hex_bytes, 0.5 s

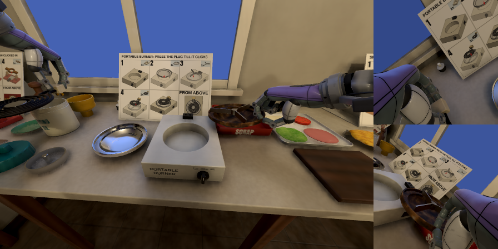R 208 183 301, -19 95 25, -47 -31 83, 0, tips 16 39 105, 19 52 108, 7 45 62, -10 42 56. L -402 105 385, -1 99 -14, -6 -14 -99, 19, tips 15 -30 124, 23 -64 125, 6 -64 124, -10 -43 56. Base. Head 3 33. Camera 298, 0 54 84, 100 0 0

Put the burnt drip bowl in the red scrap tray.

326AE29237E37FA8BBFE7800800800800800800800800800800800800800800800800800800F49800800800800800800800800800800800800800800800800800
